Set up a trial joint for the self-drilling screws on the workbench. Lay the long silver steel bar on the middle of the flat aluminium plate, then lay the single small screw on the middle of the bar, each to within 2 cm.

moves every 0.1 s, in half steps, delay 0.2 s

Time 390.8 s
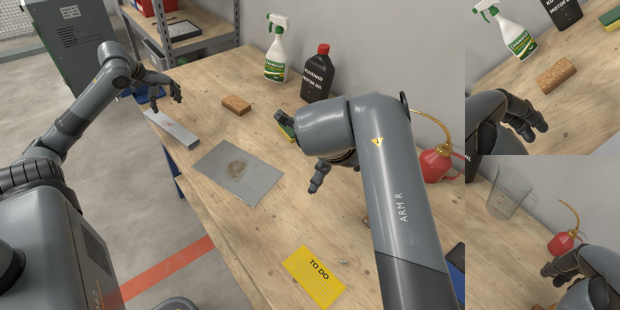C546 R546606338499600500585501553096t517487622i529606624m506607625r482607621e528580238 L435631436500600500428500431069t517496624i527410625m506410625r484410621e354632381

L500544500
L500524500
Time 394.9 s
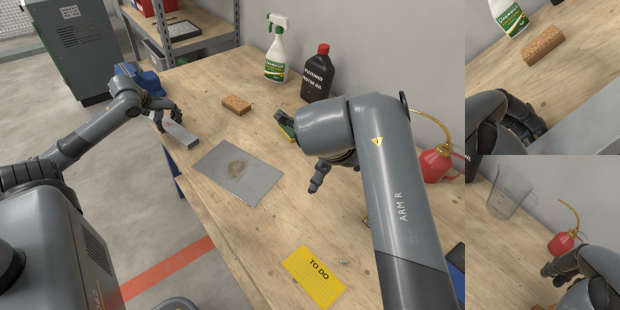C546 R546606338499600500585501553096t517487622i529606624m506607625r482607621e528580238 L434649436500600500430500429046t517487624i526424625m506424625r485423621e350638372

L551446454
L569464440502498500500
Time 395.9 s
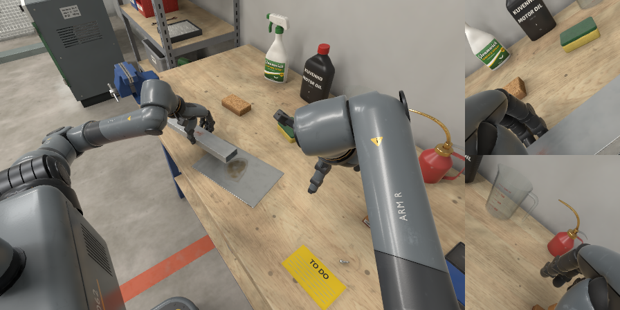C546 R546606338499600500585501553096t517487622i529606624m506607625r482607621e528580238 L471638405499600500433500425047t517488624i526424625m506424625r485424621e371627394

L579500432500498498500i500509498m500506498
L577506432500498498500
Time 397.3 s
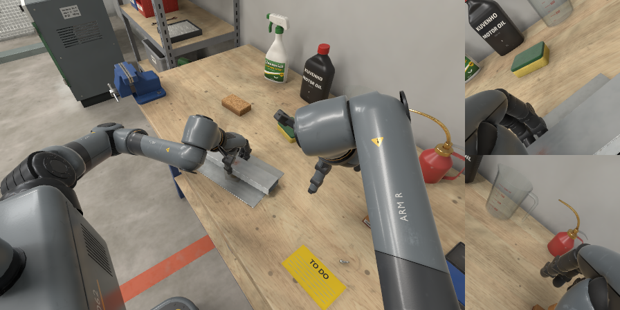C546 R546606338499600500585501553096t517487622i529606624m506607625r482607621e528580238 L495648385500600500436500423046t517487624i526424625m506424625r485424621e399630397

L500506500
L500508498
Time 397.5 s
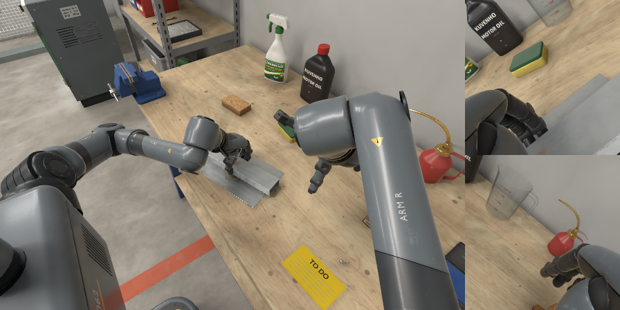C546 R546606338499600500585501553096t517487622i529606624m506607625r482607621e528580238 L496649385500600500436500423046t517487624i526424625m506424625r485424621e399630397

L500508498
L500496498
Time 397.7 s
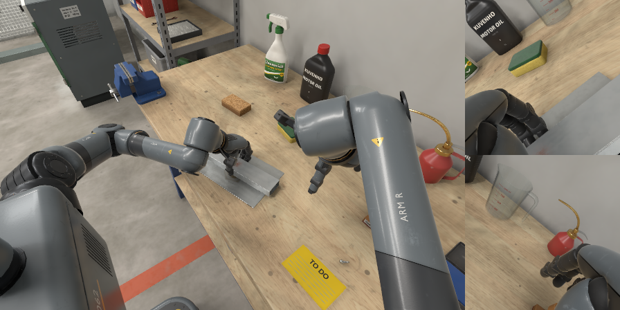C546 R546606338499600500585501553096t517487622i529606624m506607625r482607621e528580238 L496650385500600500436500423046t517487624i526424625m506424625r485424621e399631397

hold
L500496500
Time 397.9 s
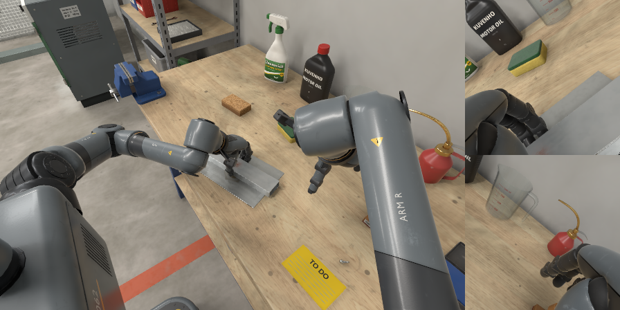C546 R546606338499600500585501553096t517487622i529606624m506607625r482607621e528580238 L496650385500600500436500423046t517487624i526424625m506424625r485424621e399631397

hold
hold
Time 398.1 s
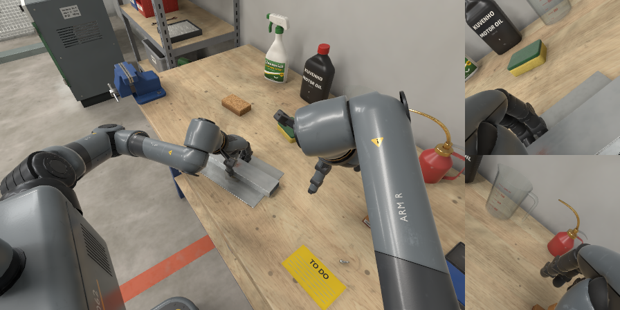C546 R546606338499600500585501553096t517487622i529606624m506607625r482607621e528580238 L496650385500600500436500423046t517487624i526424625m506424625r485424621e399631397

hold
Lt501481498i500509499
L500500498t500491499i500504499m500503499r500501500
Lt500500499i500499500m500499500r500499500
Lt500501500
Lt500502500i500499500m500498500r500498500
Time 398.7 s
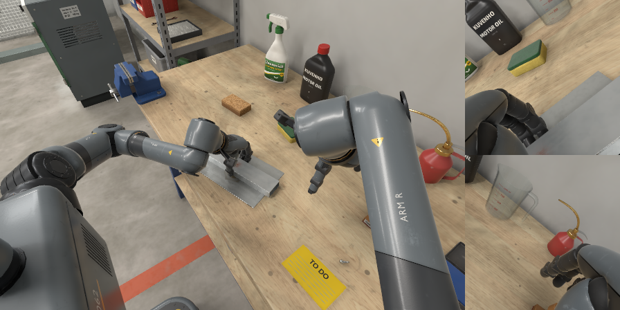C546 R546606338499600500585501553096t517487622i529606624m506607625r482607621e528580238 L496650385500600500436500423047t517488624i526424625m506424625r485424621e399631397

Lt500502500i500498500m500498500r500498500
Lt500503500i500497500m500497500r500496500
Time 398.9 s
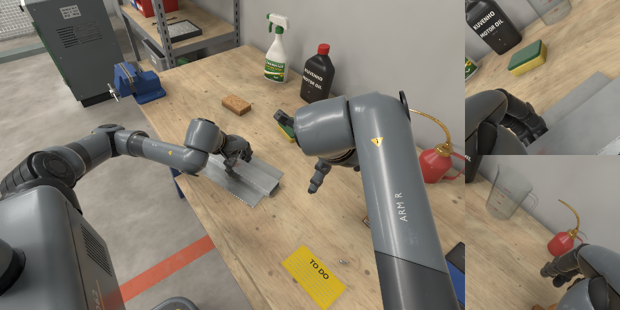C546 R546606338499600500585501553096t517487622i529606624m506607625r482607621e528580238 L496650385500600500436500423051t517490623i526422625m506422625r485422621e399631397

Lt500507500i501490500m500491500r499490500
Lt500505500m500491500
Lt500503500
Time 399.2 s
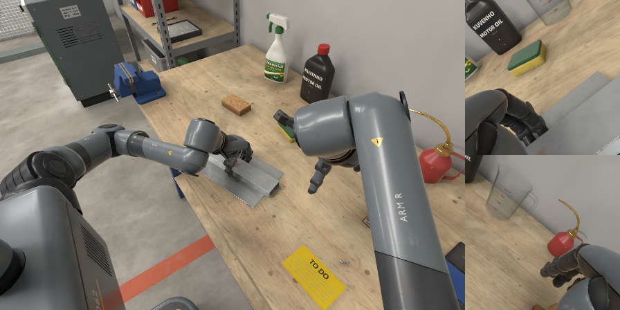C546 R546606338499600500585501553096t517487622i529606624m506607625r482607621e528580238 L496650385500600500436500423057t516492623i527419625m506419625r484418621e399631397

hold
Lt500499500
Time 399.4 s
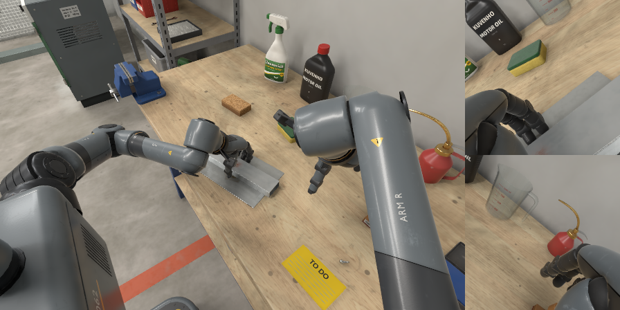C546 R546606338499600500585501553096t517487622i529606624m506607625r482607621e528580238 L496650385500600500436500423066t516495623i527413625m506413625r484412621e399631397

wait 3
Rm500492500r500498500
Rm500470495r502475501
Rm500447475r505445485
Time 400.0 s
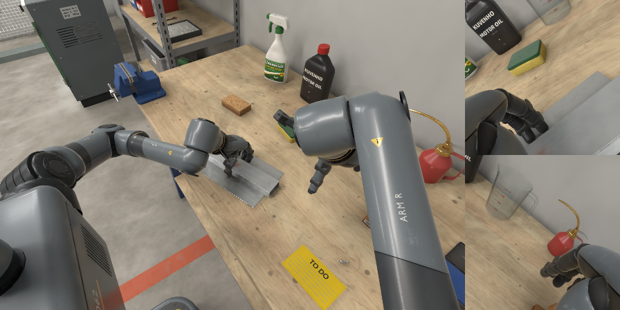C546 R546606338499600500585501553096t517487622i529606624m506606625r482606621e528580238 L496650385500600500436500423066t517494623i527412625m506412625r484412621e399631397

Ri500499500m500447454r505440460
Rm500467457r503459446
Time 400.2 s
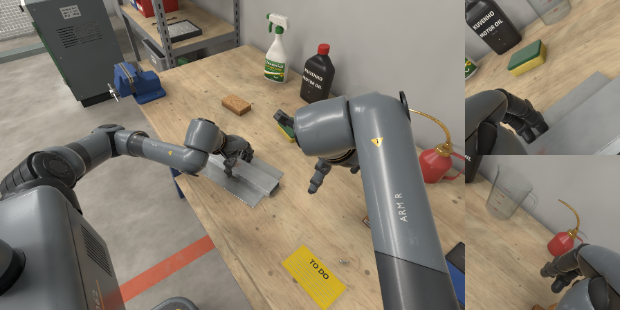C546 R546606338499600500585501553088t517487622i529606624m506577619r484581621e528580238 L496650385500600500436500423066t517494623i527412625m506412625r484412621e399631397

Rr501485463
Rm500498491
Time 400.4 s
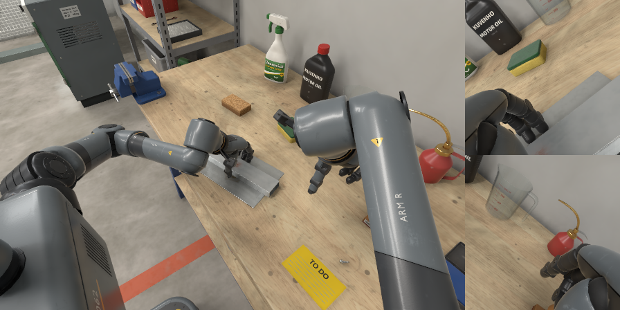C546 R546606338499600500585501553072t517487622i529605624m506546584r487542586e528580238 L496650385500600500436500423066t517494623i527412625m506412625r484412621e399631397

Rr500500495
R501502496t500503501i499492501 L500496500t500503500i500497500m500497500r500497500
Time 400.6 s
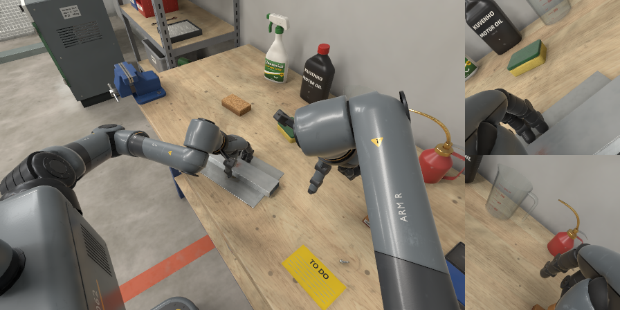C546 R546606338499600500585501553071t517487622i529605624m506544576r487540571e528580238 L496650385500600500436500423066t517494623i527412625m506412625r484412621e399631397

R507512486500496500500t500508502i499486502 L498480500t500509500i501492500m500492500r499491500
R513526473500490500500t500511502i499484498r500500499 L498462500t500512500i501491500m500488500r499489500
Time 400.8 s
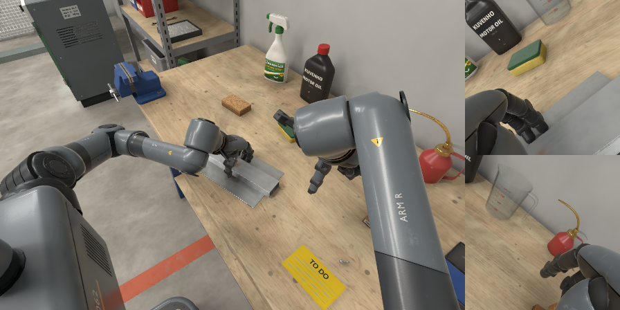C546 R546606338499600500585501553070t517487622i529603624m506544575r487540568e528580237 L496650385500600500436500423066t517495623i527412625m506411625r484411621e399631397

R521540455500484500500t500510501i499487493r500500499 L497444505i501492500m500491500r499491500
R529550443500480500500t500510498i499488487 L489434517i500495500
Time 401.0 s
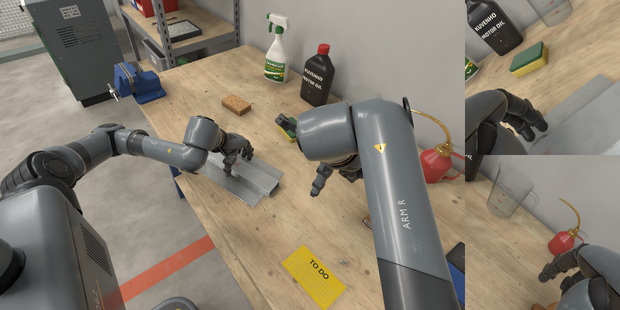C546 R547609335499600499583501556057t517494624i528592625m506544575r487540567e528582234 L495646385500600500436500423080t516502624i528405625m506405625r483404621e400630397

R530554438500478500500t500510493i499489487 L468442544
R526554439500478500500t500511488i499490491 L450456572
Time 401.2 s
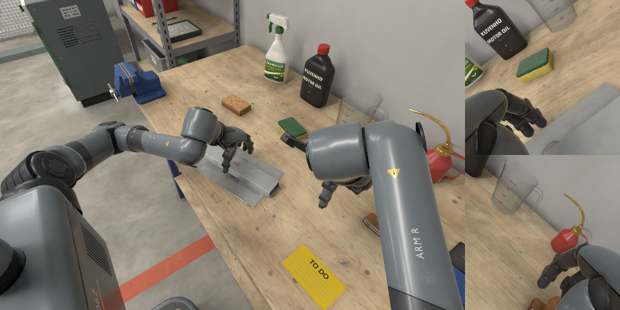C546 R550614329499600499578501562047t517500624i527583618m506544575r487540567e528585226 L495639387500600500436500423089t516507623i528401625m506400625r483400621e401628398

R523558444500478500500t500512486i499490496 L441472586
R524562448500478500500t500511490i499491499 L438480591
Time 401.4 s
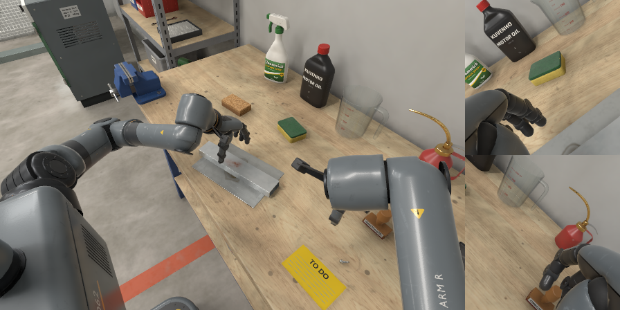C546 R553620322499600500573501569036t517508618i527576610m506544575r487540567e526588218 L490634394500600500436500423090t516507623i528400625m506400625r483400621e394625399

R523568454500480500500t500511494i499492499 L440484593
R519572463500480500500t500510498 L442484590
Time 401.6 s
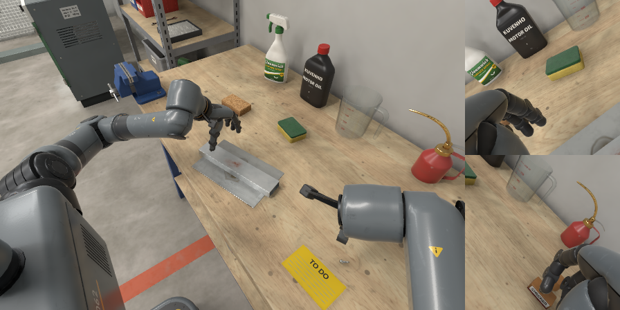C546 R556627317500600500567500575026t517515610i526570609m506544575r487540567e524590211 L483632404500600500436500423090t516507623i528400625m506400625r483400621e386624399

R511570477500482500500t500511499i500495500 L440486591e442488488
R506560489500486500500t500500499i500498499m500500499 L441486588
